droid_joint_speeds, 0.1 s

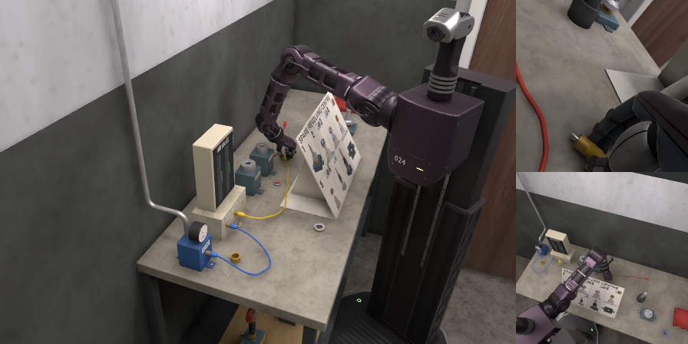R joints -17 109 -63 92 -56 52 -7, 59 -542 12, -1 -6 -100, -93 37 -1, 9, tips 12 27 104, 21 49 106, 6 48 104, -8 33 51, -18 33 46. Torso joints 702. Base. Camera 1087 481 878, -55 -63 -54, -76 65 1

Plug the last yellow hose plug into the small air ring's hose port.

[0.05, 0.46, -0.18, 0.55, -0.11, -0.26, -0.07, 1.00, 0.000, 0.010, -0.010, 0.000, 0.000, 0.000, 0.000, 0.000, 0.000, 0.000, 0.000, 0.000, 0.000, 0.000, 0.000, 0.000, 0.000, 0.000, 0.00]
